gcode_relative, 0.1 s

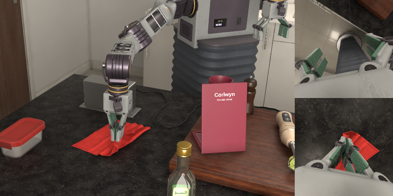R 624 -727 72, 4 -4 -100, -59 -81 1, 2. L 430 -6 270, 0 0 -100, 0 -100 0, 112. Camera 1790 -1124 761, -84 36 -41, 39 92 2

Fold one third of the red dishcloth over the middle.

T1 G91 G1 X-6.0 Y-9.1 Z-4.2 A-0.1 B-0.3 C-3.6 S0.0
